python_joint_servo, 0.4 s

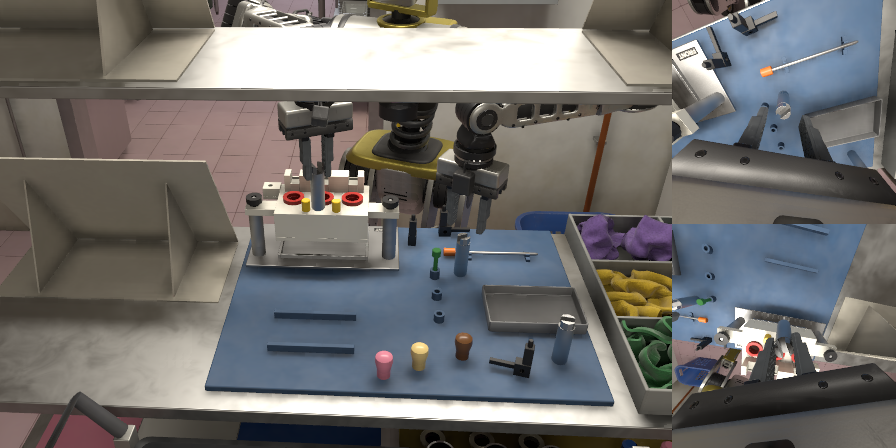R joints 113 0 -101 56 -65 94 10, 507 19 1119, 0 0 -100, 70 -72 0, 23. L joints 108 61 -104 116 -82 87 -137, 392 254 1007, 0 0 -100, 18 98 0, 44. Torso joints 430. Base. Camera 1380 448 1637, -77 -35 -54, -40 91 -2
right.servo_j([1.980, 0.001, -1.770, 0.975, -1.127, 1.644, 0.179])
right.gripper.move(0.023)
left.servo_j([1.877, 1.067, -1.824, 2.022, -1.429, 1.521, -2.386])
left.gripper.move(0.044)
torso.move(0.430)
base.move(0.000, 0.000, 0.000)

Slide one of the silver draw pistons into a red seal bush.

right.servo_j([2.036, 0.192, -1.785, 1.277, -1.101, 1.590, 0.514])
right.gripper.move(0.001)
left.servo_j([1.877, 1.067, -1.824, 2.022, -1.430, 1.521, -2.385])
